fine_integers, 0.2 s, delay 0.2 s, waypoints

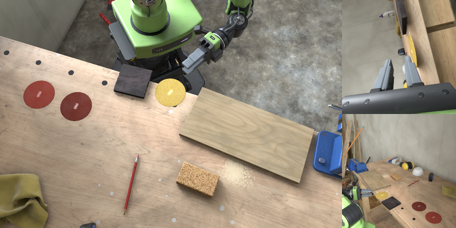R 316 1 44, 28 -96 -6, 2 6 -100, 26. Camera 746 -273 923, -33 17 -93, 45 90 0
31614,134,4388,-2645,21158,-19910,2607

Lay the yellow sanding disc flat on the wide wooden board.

31524,412,788,-3223,20478,-20597,2607
